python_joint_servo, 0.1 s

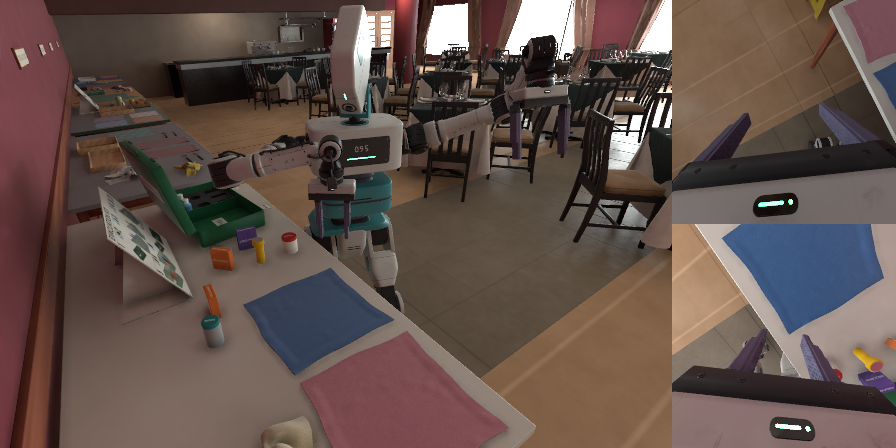R joints 97 42 -79 117 102 -101 96, 377 -151 964, -1 0 -100, -33 -94 0, 65. L joints 129 57 -87 78 -83 113 -157, 486 400 1189, 30 0 -95, 0 -100 0, 128. Torso joints 301. Base. Camera 1290 -330 1500, -86 18 -48, 22 98 -3
right.servo_j([1.694, 0.726, -1.381, 2.035, 1.784, -1.771, 1.679])
right.gripper.move(0.065)
left.servo_j([2.251, 0.992, -1.520, 1.365, -1.441, 1.965, -2.738])
left.gripper.move(0.128)
torso.move(0.301)
base.move(0.000, 0.000, 0.000)

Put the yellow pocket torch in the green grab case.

right.servo_j([1.694, 0.726, -1.381, 2.036, 1.785, -1.771, 1.680])
left.servo_j([2.251, 0.994, -1.520, 1.366, -1.441, 1.965, -2.737])
base.move(0.003, 0.000, -0.025)
